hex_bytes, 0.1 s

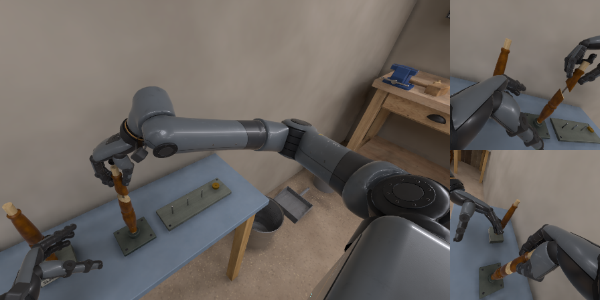R -224 419 377, 0 100 0, -100 0 5, 14, tips 17 29 124, 25 60 125, 6 60 124, -14 42 56. L -278 515 255, 53 51 68, 79 0 -61, 96, tips 17 13 122, 29 -106 123, 6 -107 125, -18 -107 121. Base. Camera 676, 5 63 78, 100 -9 0

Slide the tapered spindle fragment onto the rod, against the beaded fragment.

8057FE85B7FE8027E8FF2800800800800800800800800800800800800800800800800800800000800800800800800800800800800800800800800800800
